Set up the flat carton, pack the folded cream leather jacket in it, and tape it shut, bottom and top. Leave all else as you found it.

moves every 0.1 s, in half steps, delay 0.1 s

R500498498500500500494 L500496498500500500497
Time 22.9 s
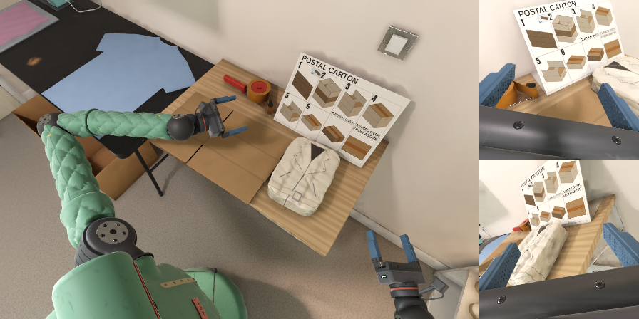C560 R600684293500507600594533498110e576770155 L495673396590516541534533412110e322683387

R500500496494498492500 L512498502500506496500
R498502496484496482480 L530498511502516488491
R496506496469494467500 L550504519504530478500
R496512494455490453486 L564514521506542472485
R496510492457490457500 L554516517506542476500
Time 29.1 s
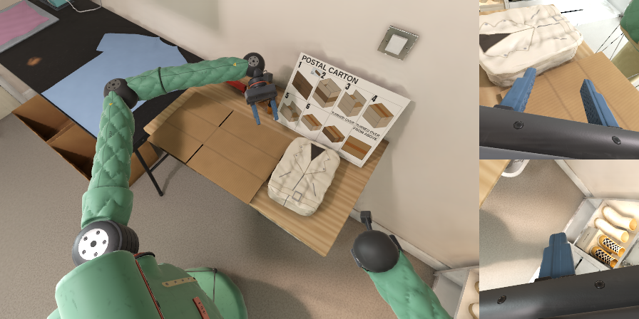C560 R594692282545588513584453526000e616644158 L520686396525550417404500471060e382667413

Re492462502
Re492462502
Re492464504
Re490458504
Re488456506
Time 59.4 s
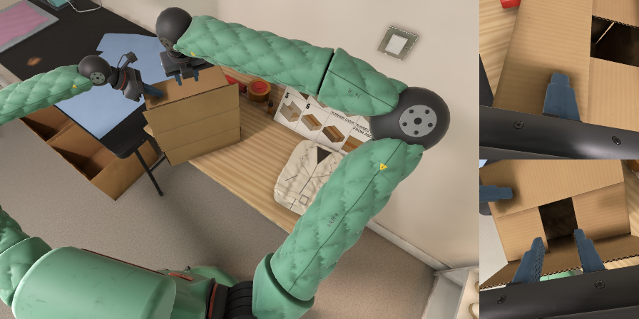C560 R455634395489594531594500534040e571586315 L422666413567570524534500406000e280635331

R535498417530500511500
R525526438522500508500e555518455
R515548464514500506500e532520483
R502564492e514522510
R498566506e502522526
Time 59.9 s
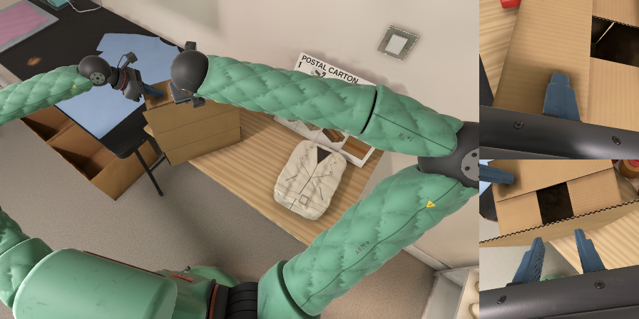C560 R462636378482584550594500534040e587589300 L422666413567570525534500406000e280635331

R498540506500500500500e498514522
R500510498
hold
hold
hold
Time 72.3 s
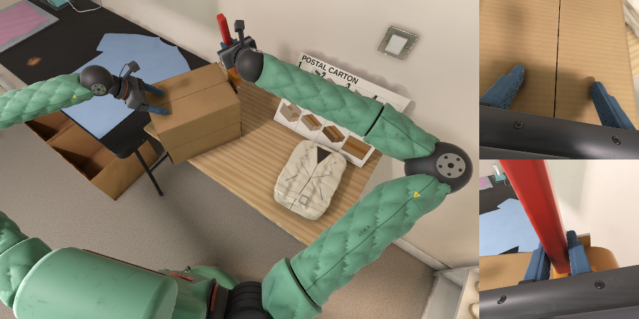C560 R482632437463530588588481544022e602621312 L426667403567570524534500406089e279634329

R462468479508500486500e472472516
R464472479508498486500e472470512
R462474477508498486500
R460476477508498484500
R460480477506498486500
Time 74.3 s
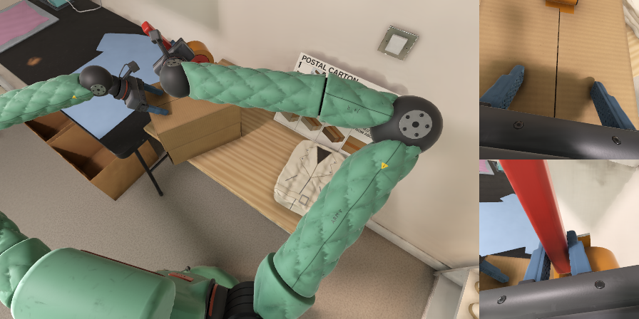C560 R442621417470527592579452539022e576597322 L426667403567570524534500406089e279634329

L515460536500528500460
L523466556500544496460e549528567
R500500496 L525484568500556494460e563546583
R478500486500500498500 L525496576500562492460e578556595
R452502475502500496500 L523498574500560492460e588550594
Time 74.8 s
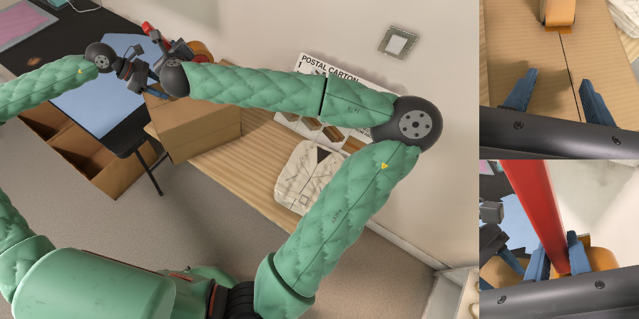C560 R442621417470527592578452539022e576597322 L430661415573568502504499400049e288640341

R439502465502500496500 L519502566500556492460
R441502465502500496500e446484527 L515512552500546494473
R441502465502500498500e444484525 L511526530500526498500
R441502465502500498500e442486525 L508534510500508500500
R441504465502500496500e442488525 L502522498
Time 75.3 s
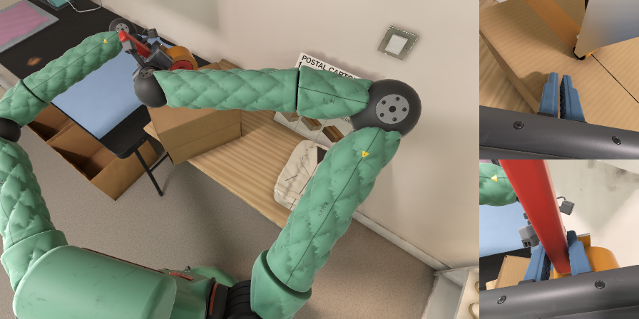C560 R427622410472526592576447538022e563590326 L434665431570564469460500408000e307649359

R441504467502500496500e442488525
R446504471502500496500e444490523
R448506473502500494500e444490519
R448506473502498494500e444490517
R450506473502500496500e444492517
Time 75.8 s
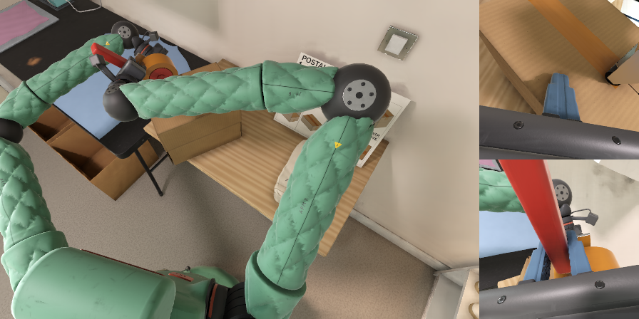C560 R411623402474525593572441536022e547584329 L434666431571563469460500408000e307651360

R450504473502500498500e444492517
R450506473502500496500e444494515
R450506473502500496500e442494513
R450506473502500496500e442496513
R450506473502498498500e444496513
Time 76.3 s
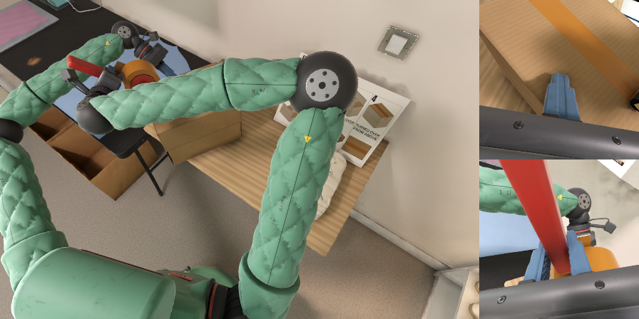C560 R397625395476523594567434533022e531578330 L434666431571563469460500408000e307651360

R450506471502498496500e440496511
R448512471504500490500e430494507
R448520471508500484500e422492503
R450532473510500480500e418494501
R456540475510500480500e418498503
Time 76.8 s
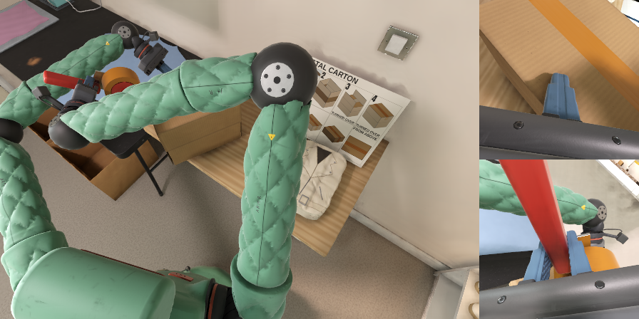C560 R382629388478520595558424529022e512573329 L434666431571563469460500408000e307651360

R472544484514500474500e428498501
R488542490514500474500e440498499
R494542492512500476500e446502501
R494538494510500478500e448506501
R496536494508500484500e456510505
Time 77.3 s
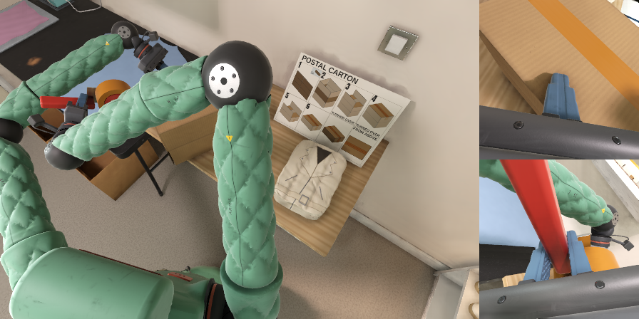C560 R374642384481515597543412522022e495572328 L434666431571563469460500408000e308651360

R500532498506500490500e468514509
R504528500504500492500e476514514
R506522500e482514512
R508510500e486510508
Re490506504
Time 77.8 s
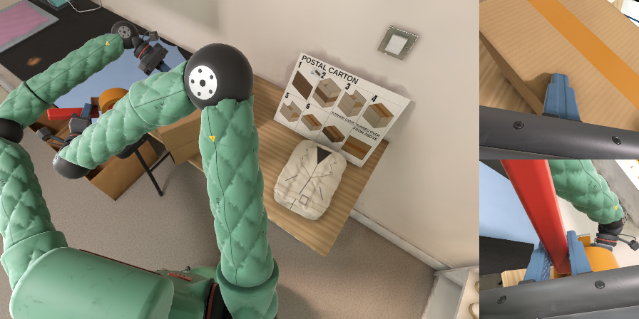C560 R373651383482513598538410519022e489574329 L434666431571563469460500408000e308651360

hold
hold
R518478506498500506500
R530462513492500518500
R538456517488500524500
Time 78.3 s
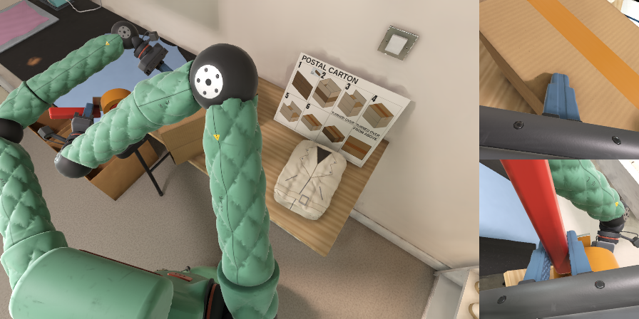C560 R375650384481515597543412522022e491575330 L434666431571563469460500408000e308651360

R538456517490500522500e568514517
R538458517490500522500e564514513
R538460517490500522500e566518513
R540464519490500522500e566524515
R540466517492500520500e564526515
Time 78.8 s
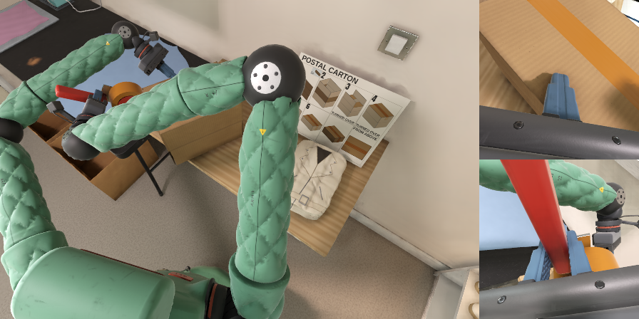C560 R384640389477523595564430532022e512579334 L434666431571563469460500408000e308651360

R528478510496500512500e540518511
hold
hold
hold
R486474484500498502500
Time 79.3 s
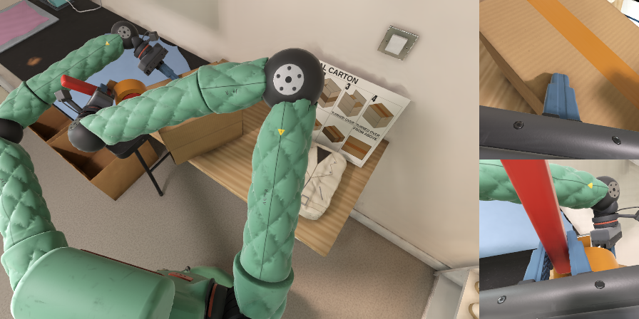C560 R388637390475525594570438535022e521582336 L434666431571563469460500408000e307651360

R477450470496496508500
R500416478494496516500e530494489
R538394499492498520500e572498481 L502506498
R568390513488498520500e594508480 L498492510
R582410525486500514500e594518484 L490478520500498502514
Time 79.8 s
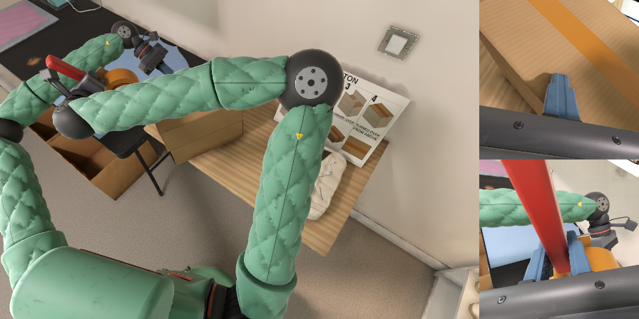C560 R390619388469528591577451541022e528580332 L434666432571563469460500408000e308651360

R593442552478500502500e588526490 L476468518498494500506
R603474570472500488500e580532495 L460470509492486498513
R611496582468500481500e574538501 L454478501480470496500
R619506584468500481500e566544507 L454488495470456491511
R621512582468500481500e556548513 L452492493466450489500
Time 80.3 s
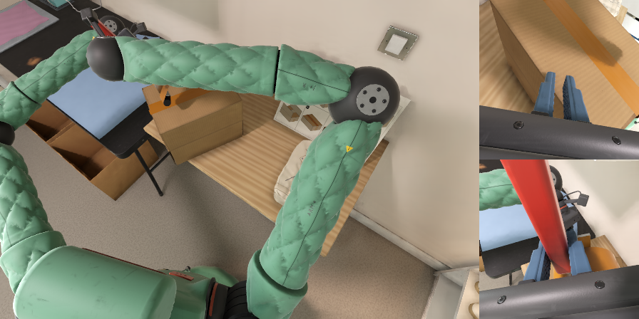C560 R417610406472551581575459552022e552585327 L425661435577559475476490403022e303650356

R621516578468500481500e542548517 L446496491466450489510
R623522580466500481500e532546521 L440496489464448489500
R621530582466500481500e520546526 L438496489464448489510
R611540582468500479500e501544536 L438498491464450489500
R601552586466502479500e483544548 L438500491464448489511
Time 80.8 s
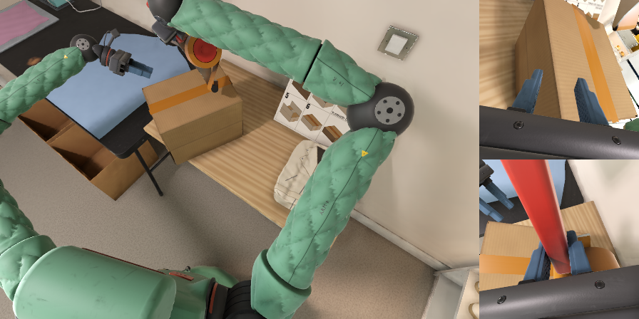C560 R453619431484580558567466566022e566599331 L407661433590544501524455414044e279653335

R579560581464502479500e459538557 L442502487466450489500
R565570579460500477500e437538565 L442506483464450489508
R555578575460500475500e423542571 L452508479464454491500
R557584575460502475500e415548575 L462508477462460491507
R559588571460502475500e407554574 L476508476460470489500
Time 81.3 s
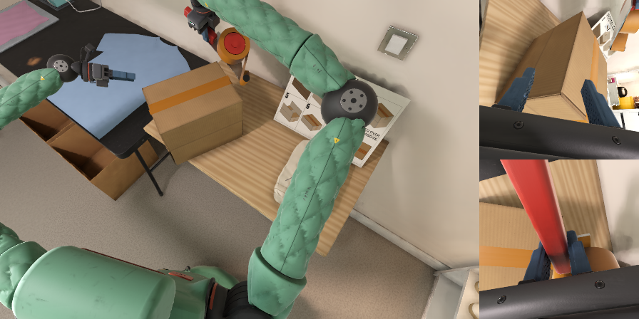C560 R469637451499596528563479575022e557606342 L394663430588541525548430447070e267651319

R561594567460500475500e399562574 L484510474458476487506
R561594561462500475500e395570572 L488510474458480487500
R559594553462502477500e387578570 L488510472460482487507
R553596541466502479500e391582564 L491510468460482487500
R546596529472500482500e405584552 L493512468460482489506
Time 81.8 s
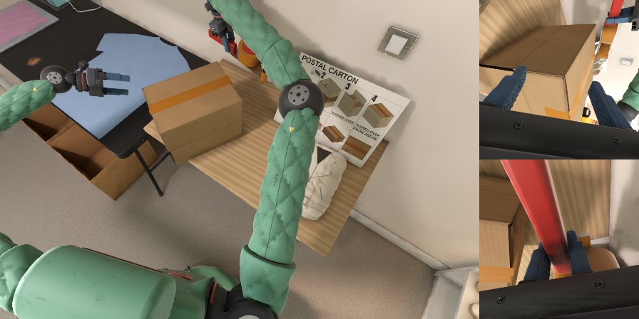C560 R485664469518598491560496580022e535621359 L389667423587540528545411489083e262650310

R534596519484500486500e437580539 L495512466458482489500
R520590508e470566527 L495514466458482487507
R514590502e484560522 L497514464458480487500
R510590500e486560520 L497514468458480487506
R508594500e482564524 L499514470460480487500
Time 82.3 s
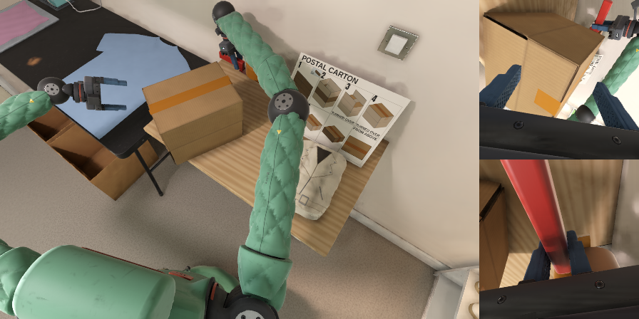C560 R492694473524595482560500580022e531638366 L387671414587541528530412536102e258651301

R508594500e482562520 L500516472460482487507
R510592500e482562518 L505514470460482487500
R510588500e478562518 L507512470458480487500
R508568500 L510510472458482487500
R504544498 L512510474460482487500
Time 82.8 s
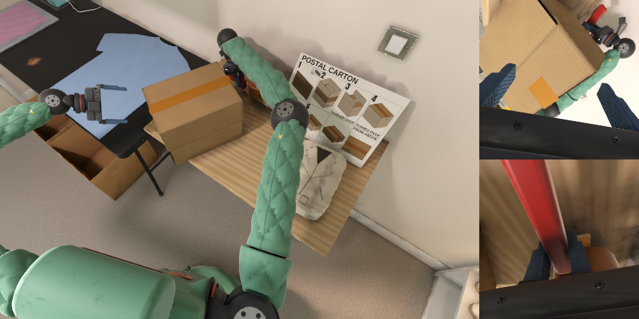C560 R494717474524595482560500580022e533649368 L388676408587540528511428568109e256651297

R502522498 L514512474460482487500e502500506
R502510496 L516510476460482489500e504504512
R502502496 L518510478458480489500e506500514
R502498496498500498500 L520510478458480487500e506504514
L524508480460482487500e506500516
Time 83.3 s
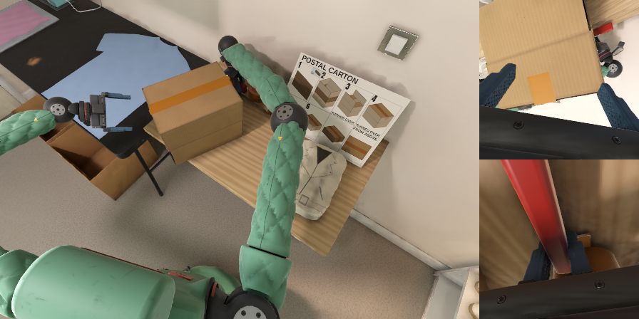C560 R494723474524595482560500580022e533652369 L392680402587541528489460591109e256651296

L526508480460482487500e508500520
L526508480460480487500e508502520
L526510478458480487500e510494520
L528508480458482487500e510484520
L528508480460482487500e514480522
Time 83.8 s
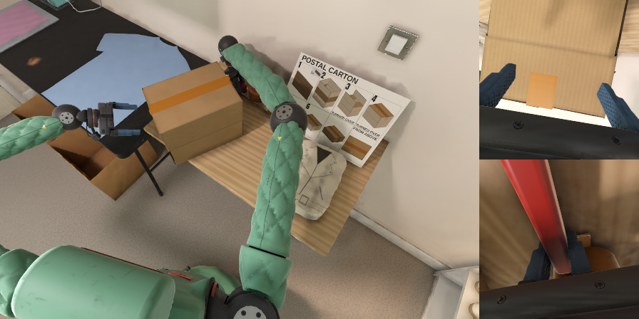C560 R494723474524595482560500580022e533653369 L398683397587541528469500595109e257650297

L528510480460480487500e514474520
L524508482462482489500
L516502488478490494500
hold
L502498496500500500500
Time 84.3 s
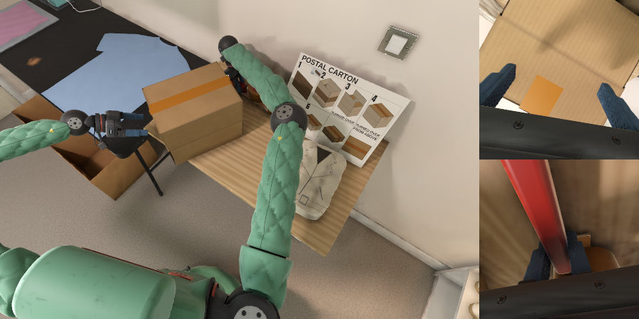C560 R494723474524595482560500580022e533653369 L404686394587541528458531585109e259644300

L500496496500500500500
R502498498500500500528
L502496496
R504494496
R502470496
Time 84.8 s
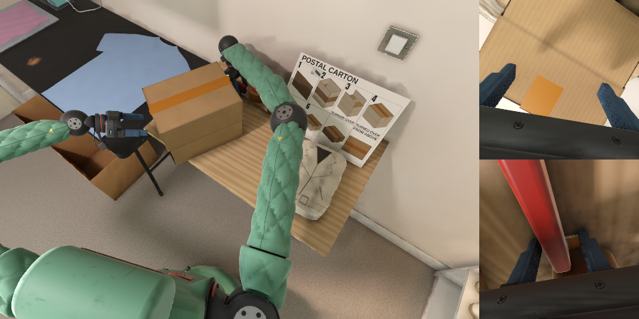C560 R494723474524595482560500580050e533653369 L404686393587541528458531585109e259644300

R502438498
R500416498
R502410494
R504410482502498504500
R505418470502494510491
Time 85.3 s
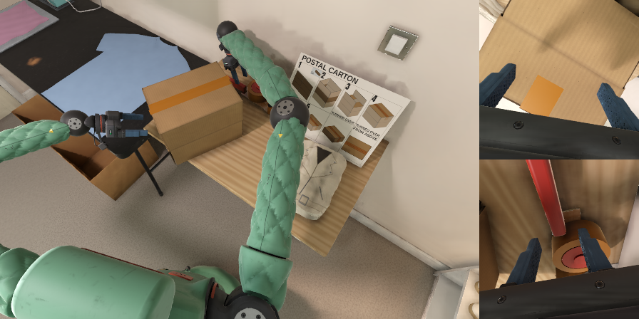C560 R494705474524595482560500580050e532645367 L404686393587541528458531585109e259644300

R503444466508486528500
R499470464513478544482
R499488460515476552500e607524466
R497490454515474554492
R495488450515474554500
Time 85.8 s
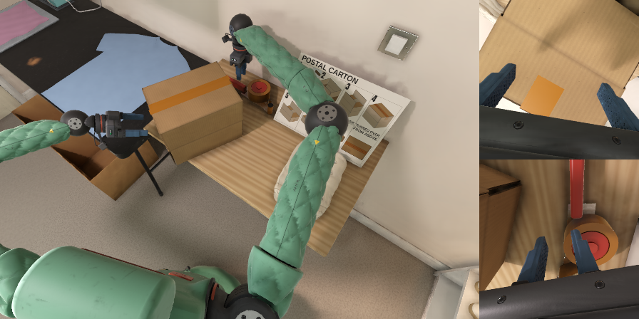C560 R494695464493600494543509590024e556640358 L404686394587541528458531585109e259644300

R495486446513474554492
R497486444515472556500
R499486444515474554493
R499486444515474554500
R499484444515472554492e559580461
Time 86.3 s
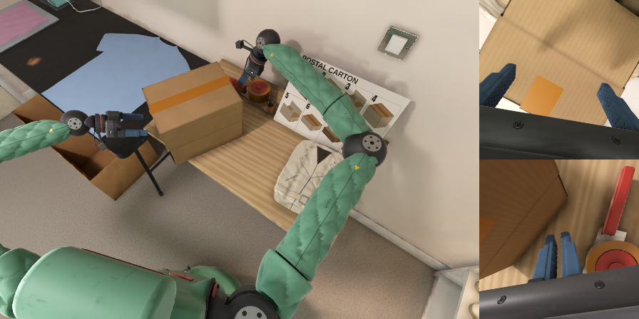C560 R493691450448585500515509598008e585655344 L404686393587541528458531585109e259644299

R499484442513472556500
R499482446513476550500
R503490466507486532500
R502494486502494514500
hold
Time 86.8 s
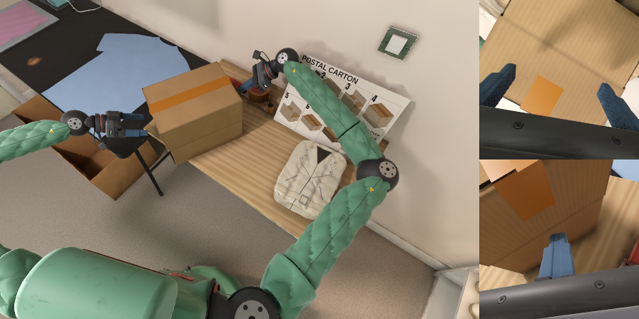C560 R493687438420560495494500600000e599673333 L404685393587541528458531585109e259645299

hold
hold
R502498498
R502500498
hold
hold
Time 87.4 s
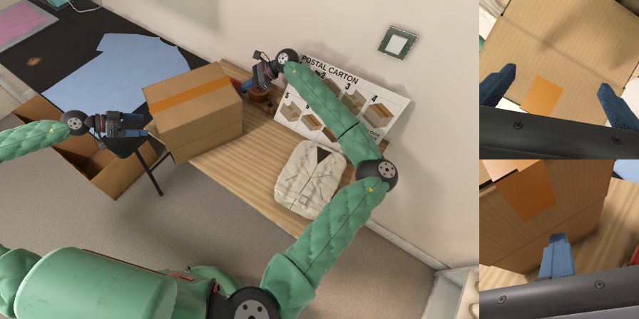C560 R492688438419559494493500600000e599674333 L404686394587541528458531585109e259645299

hold
R480498488 L526496508
R462498479 L548496519
R466498481 L544498519
R480498488 L526498510
R486494490 L516496504
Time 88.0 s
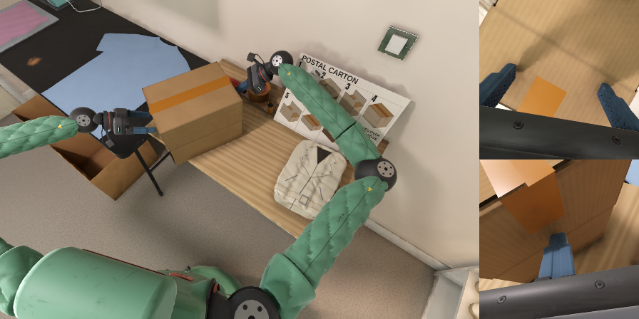C560 R486688436419559494493500600000e598674333 L411686397587541528458531585109e264640307

R488494490 L514496502
L514496502
R486498492
L512496502
hold
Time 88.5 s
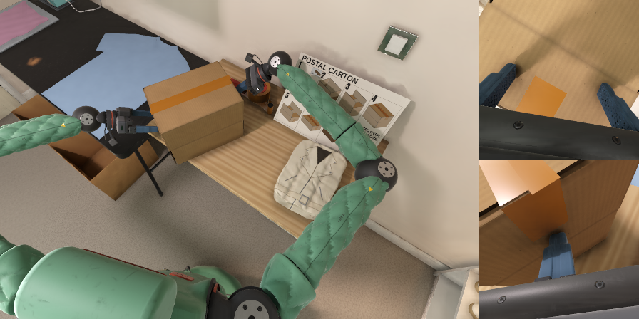C560 R486688435420559495494500600000e599674333 L413686398587541528458531585109e265639309

R486496492
R486488492 L512488500
R486478492 L512478502
R486476490500496504500 L508476506506502502500
R484476488500496506500e486502516 L504480512510506502500
R482474488498494508500e486502514 L502478518516508504500
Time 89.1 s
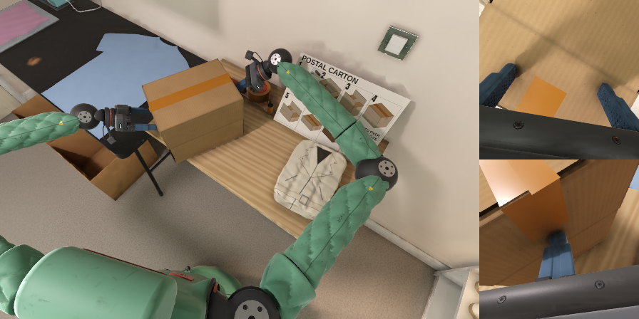C560 R485684435419559495493500600000e598673333 L412682398587541528459529586109e265638308

R482468488498494510500 L498470524522510506500
R480470486498492512500 L495470530528512508500
R480472486498490514500 L495468536534516509500
R480476484498490516500 L495462540538518511500
R478474484498490516500 L495454542542520513500
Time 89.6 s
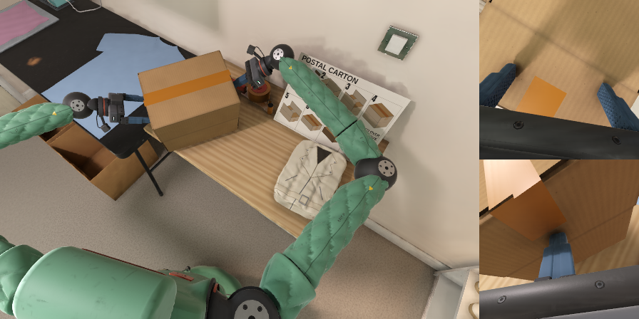C560 R484677433415551490488500599000e598674334 L407675406587541526469504595109e264643309

R478480482498490516500 L499452538544522513500
R480488482496490516500 L505454534544522513500
R480494484496492516500 L512454528544522513500
R480498486498492514500 L516452522544522513500
R480498486498492512500 L522450512544522511500
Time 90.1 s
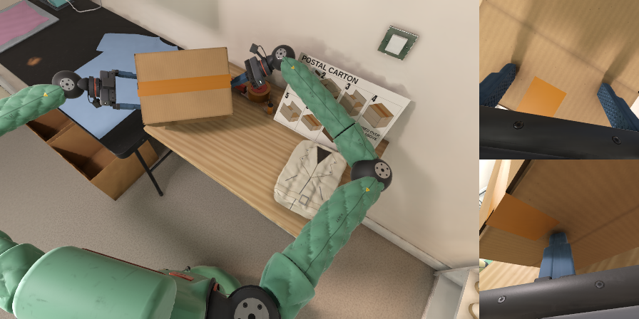C560 R483674431410541483482500598000e597678335 L404663415587541526488467594109e265645313

R480496484498492512500 L526450502542522511500
R480504484498494512500 L530456493542522513500
R482508486498496510500 L534462485544522513500
R484510486498496508500 L538470475544522511500
R484512486498496506500 L541476467544520511500e514492518
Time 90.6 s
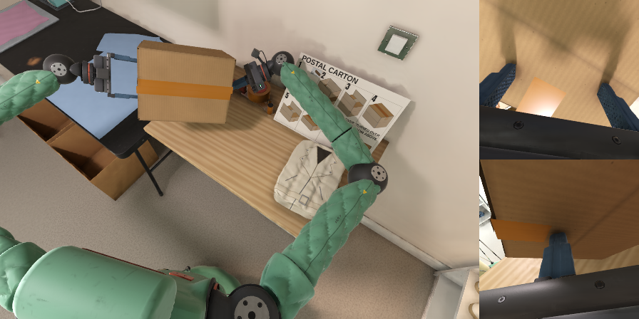C560 R482676429408532478477500597000e597684334 L407649415588541524514430570109e267645316

R484512486e490516508 L541484459544520511500
R486510486500498504500e492514506 L543492453544520511500
R488510488500500504500e494514504 L541504447544520509500
R488512490500502502500 L539514443544522509500
R488512490500502500500 L533524445544522509500
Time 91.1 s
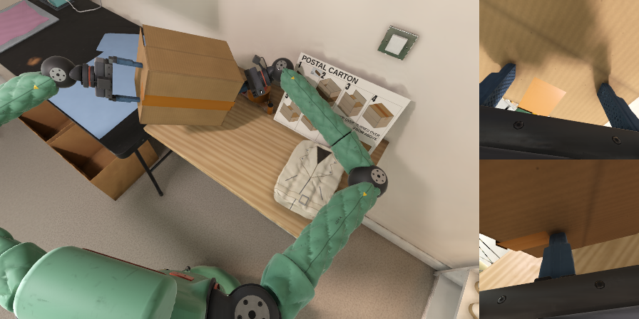C560 R483681427407530478477500597000e598686333 L413646404588542523532413537109e266644315

R488514490500502498500 L531536447544522507500
R490514490502504496500 L529548448544522507500
R490514492502506496500 L525554452544524509500
R490514492500506494500 L521562460544524509500
R492516492500506492500 L516568472544524507500
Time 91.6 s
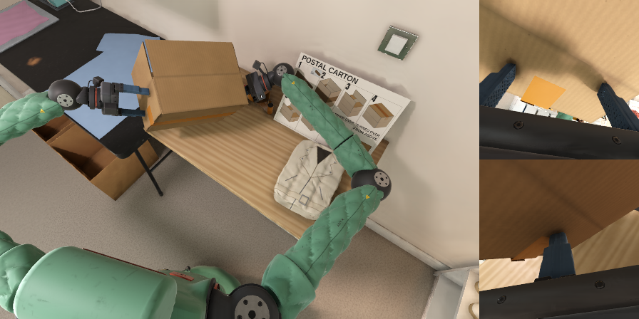C560 R484687427408534482481500598000e600687330 L417656390588542522545411493109e263651311

R494514494502508492500 L512572482544524507500e500534510
R494516494502508492500 L510576490544524507500e500538512
R494518494500508490500 L506578502544524507500e502546516
R494524496500510488500 L502582512546524507500e508546520
R494532496500510486500 L502586524546524507500
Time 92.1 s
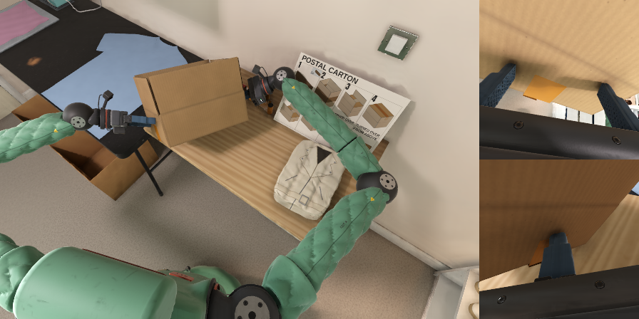C560 R486693428411545492491500600000e604684327 L416678387588542521546429446109e260662309

R494538496500510486500 L501588530544524507500
R494540498500510488500 L501582536542524507500
R492538498500508488500e494494508 L503570536538522505500
R492534496500506490500e494492508 L505556532532518505500
R492530494498506492500e492500510 L508546528528516502500
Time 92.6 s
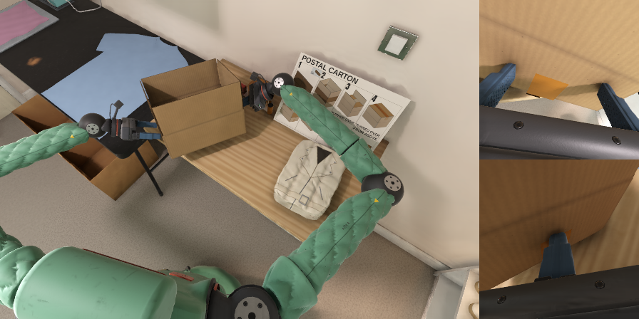C560 R488702429416555500500500600000e606682325 L413698395589542520540455420109e261672311

R490526494498504496500 L510534522520514502500
R488520496 L512526514514512502500
R488518496 L514518508510508500500
R488518496 L516518500
hold
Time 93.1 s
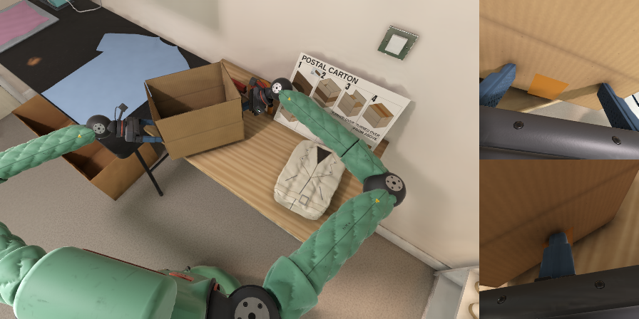C560 R488709429419558503503500600000e606682324 L412707401589542521534471411109e262677313

R486504496
L514504498
hold
R490496496 L510502496
R514492504 L488496488
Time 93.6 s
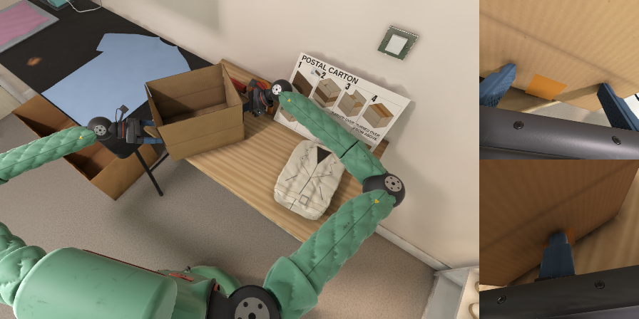C560 R489711429419558503503500600000e606683324 L412708401589541521534473410108e262677313

R538480515498502498500 L464484481496504502476
R542448517492516486500 L462452481494500518500e490488484
R528416510486532472500e498412506 L474420490489496536460e508476518
R518398506485540464500e488384512 L484404496487492548460e527472550
R512394506483542462500e476382518 L488398502487490552460e539456569
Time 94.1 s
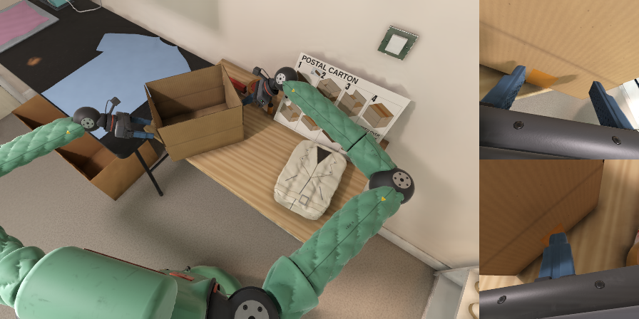C560 R496698433429570510519506598000e607673323 L405696398580557519540473412074e260675310

R510396506481544462500e464386523 L490396504489490554462e551436579
R510392506481544462500e454384527 L492392502489490554460e561420581
R504396500481544460500 L500396502487490554471e570410587
R492408492483542462500 L512410504487490552500e582408589
R464428481487534468500 L540430513491492544500
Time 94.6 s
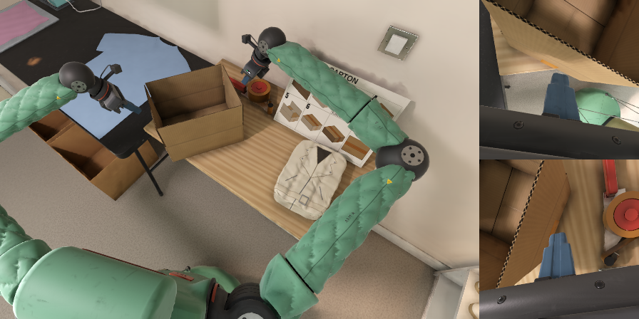C560 R497671434464592518559508580000e599640327 L403670399542589516558487419000e272657328

R436456473488526476500 L566456523493494534500
R415476465490522480500 L586474529493494530500
R411484462490520482500 L591484532496496526500
R444490473494512488500 L560490517498498516500
R478494488 L522494502
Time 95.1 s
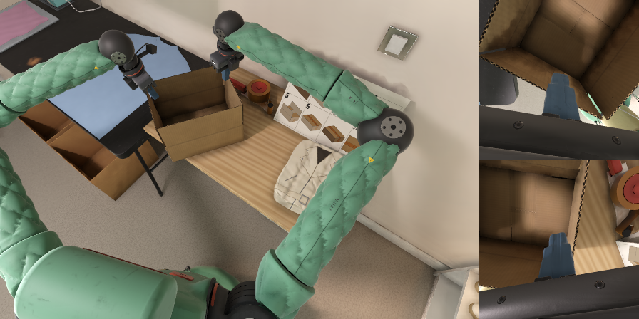C560 R478662427488598513577501564000e581621335 L422662406514598511563499423000e299638351

hold
hold
hold
hold
hold
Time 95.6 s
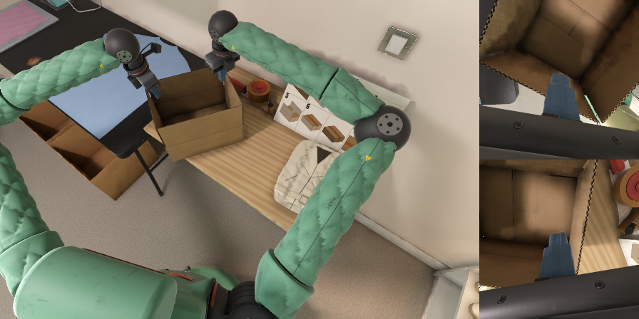C560 R477661426489598513577500564000e579619336 L422661406513599511564500423000e303637353

R502498498 L500498498
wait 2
R500496498
hold
R498516498 L498516498e502508504
R496548496 L496548496e494520502
R502570498e502532514 L490570494
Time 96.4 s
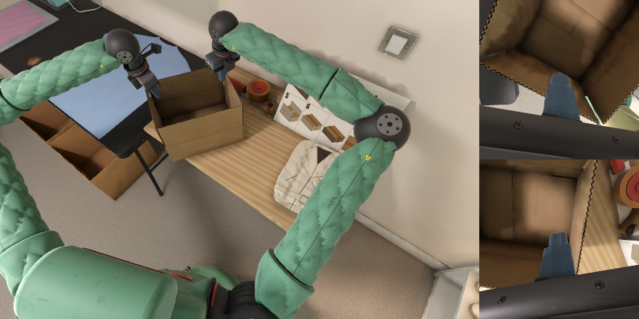C560 R477664426489598513577500564000e579621337 L422664406513599511564500423000e301638352

R516574504 L482574492
R536552509 L466550485
R556518515 L446516477
R566498519 L434498471
R574504521 L428504471
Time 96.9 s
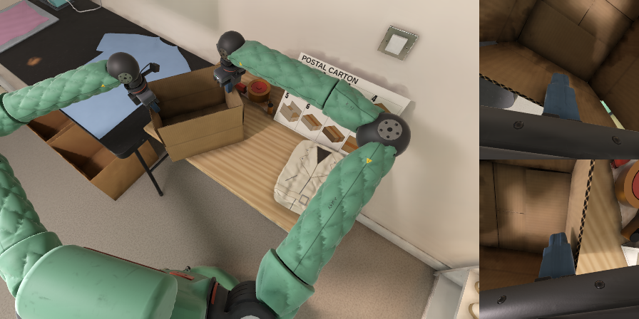C560 R484678429489598513577500564000e584627335 L414678404513599511564500423000e293645348

R572520523e520524494 L430518475
R570532525 L434532477
R556534519 L448536481
R538532511 L464532485
R512508502 L492508496
